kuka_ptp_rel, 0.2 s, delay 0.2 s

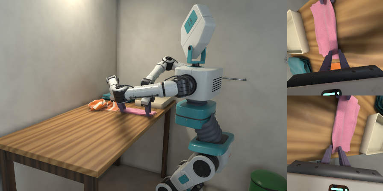R joints 107 -15 -110 88 -79 95 84, 371 25 828, 19 -44 -88, 19 -86 47, 26. L joints 77 29 -74 73 -83 76 -129, 565 67 828, 1 -48 -88, -19 86 -47, 26. Torso joints 263. Base. Camera -400 1242 1290, 54 -81 -23, -82 -56 4

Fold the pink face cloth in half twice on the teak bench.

R: PTP_REL {A1 0.25, A2 1.06, A3 1.81, A4 0.49, A5 0.19, A6 -1.39, A7 0.28}
L: PTP_REL {A1 1.00, A2 0.99, A3 -0.28, A4 0.89, A5 -0.09, A6 1.73, A7 0.61}
